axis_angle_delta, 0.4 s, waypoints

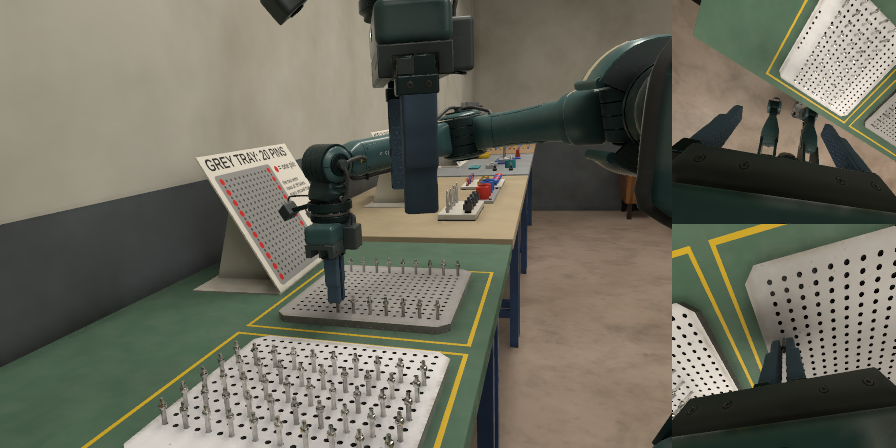R 483 -294 44, 0 0 -100, -32 -95 0, 7. L 397 126 268, 0 0 -100, 0 -100 0, 110. Base. Camera 436 520 319, 5 -98 -19, -100 -4 -7

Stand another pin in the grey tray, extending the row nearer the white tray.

right position: 0.0 0.0 -0.3; rotation: -0.02 -0.34 -0.94 0.6; gripper: 0.0
left position: 0.0 0.0 0.0
base: -0.1 0.0 0.0
